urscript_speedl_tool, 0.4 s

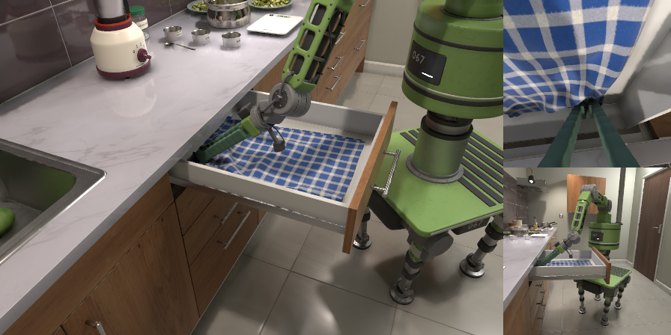R -155 652 923, -71 64 28, -36 0 -93, 3. Camera 1440, -2 61 79, 100 4 0

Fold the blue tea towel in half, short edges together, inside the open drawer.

speedl(in_tool([-0.001, 0.021, 0.002, 0.00, 0.00, 0.00]), a=5)
rq_move(200)
